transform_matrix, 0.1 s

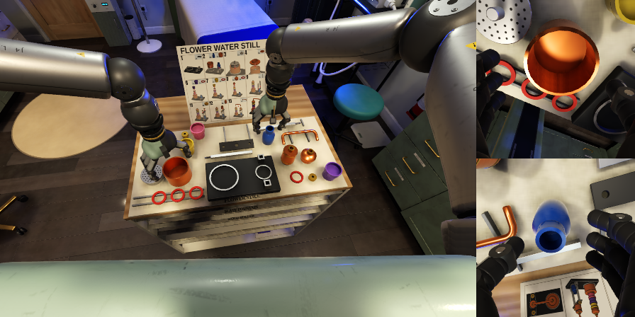R 623 -123 958, 0 0 -100, 6 100 0, 62, tips 0 -41 145, 23 39 146, 0 39 146, -23 39 146. L 461 211 970, 0 0 -100, 55 -83 0, 103, tips 0 61 145, 23 -60 146, 0 -60 146, -23 -60 146. Base. Head -1 57. Camera 126 0 1518, 54 -1 -84, -1 -100 0
right matrix: -0.998 0.065 -0.001 0.623 0.065 0.998 -0.001 -0.123 0.001 -0.001 -1.000 0.958; gripper: 0.062; thumb: 0.000 -0.041 0.145; index: 0.023 0.039 0.146; middle: 0.000 0.039 0.146; ring: -0.023 0.039 0.146
left matrix: 0.835 0.550 -0.001 0.461 0.550 -0.835 -0.002 0.211 -0.002 0.002 -1.000 0.970; gripper: 0.103; thumb: 0.000 0.061 0.145; index: 0.023 -0.060 0.146; middle: 0.000 -0.060 0.146; ring: -0.023 -0.060 0.146
base: 0.000 0.000 0.000
head: -0.015 0.999

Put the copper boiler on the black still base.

right matrix: -0.998 0.065 -0.001 0.623 0.065 0.998 0.000 -0.122 0.001 0.000 -1.000 0.958
left matrix: 0.830 0.557 -0.001 0.463 0.557 -0.830 -0.003 0.210 -0.003 0.002 -1.000 0.958; thumb: 0.000 0.060 0.145; index: 0.023 -0.058 0.146; middle: 0.000 -0.058 0.146; ring: -0.023 -0.058 0.146
head: -0.016 0.997
